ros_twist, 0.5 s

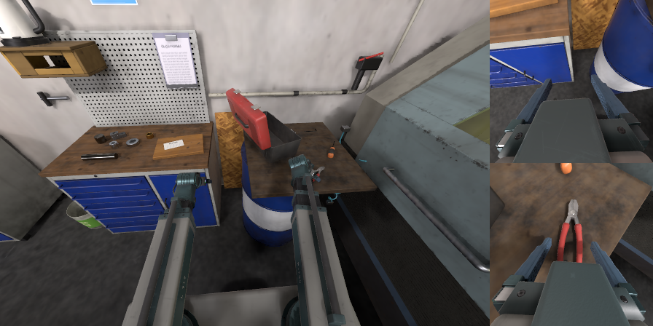R 622 -399 33, 39 -56 -73, -83 -56 -1, 80. L 623 170 24, 64 0 -77, 0 -100 0, 80. Camera 45 -7 675, 73 -6 -68, -8 -100 0

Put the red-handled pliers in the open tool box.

right_twist: {linear: {x: 0.028, y: -0.041, z: -0.023}, angular: {x: 0.11, y: 0.08, z: 0.00}}
right_gripper: {position: 0.080}
left_twist: {linear: {x: 0.000, y: 0.000, z: 0.000}, angular: {x: 0.00, y: 0.00, z: 0.00}}
left_gripper: {position: 0.080}
